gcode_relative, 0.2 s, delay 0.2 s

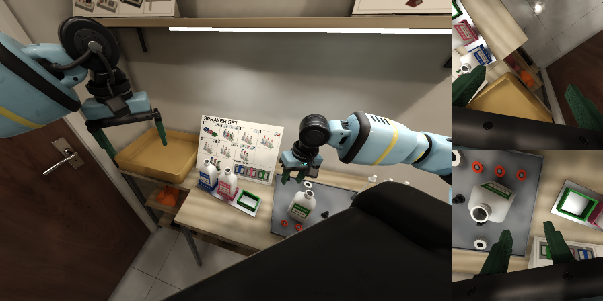R 341 -375 211, 0 0 -100, 30 95 1, 44. L 467 61 404, 0 0 -100, 0 100 0, 110. Base. Camera 110 -32 639, 71 -28 -65, -37 -93 0

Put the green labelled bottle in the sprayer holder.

T1 G91 G1 X-14.3 Y-17.5 Z-2.5 A-0.4 B-0.2 C-0.4 S43.9
